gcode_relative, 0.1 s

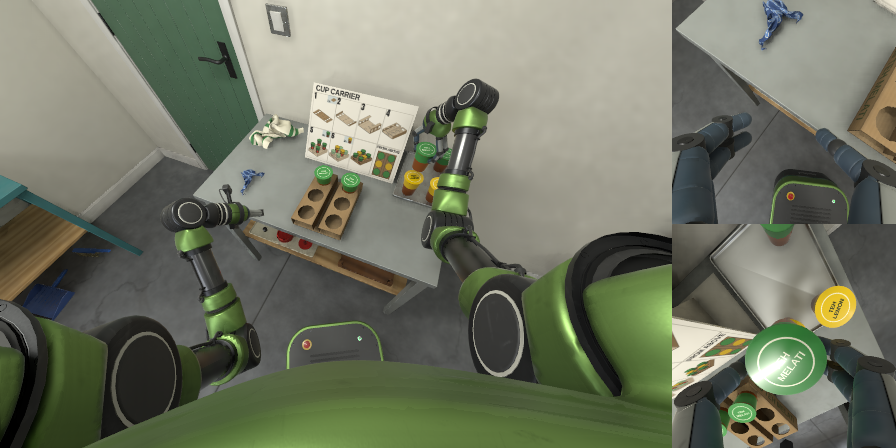R 676 -380 980, 0 -1 -100, -85 -53 0, 56, tips 0 -36 145, 12 39 147, -12 36 146. L 527 251 900, 50 3 -87, 5 -100 0, 69, tips 0 44 144, 12 -43 145, -12 -42 145. Base. Head -6 60. Camera 101 -8 1536, 50 -5 -87, -10 -99 0

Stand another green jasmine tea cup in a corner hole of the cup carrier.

T1 G91 G1 X-9.0 Y24.2 Z0.0 A0.1 B-0.2 C2.1 S41.6
T2 G91 G1 X0.0 Y0.3 Z-0.1 A0.0 B0.0 C0.0 S69.6
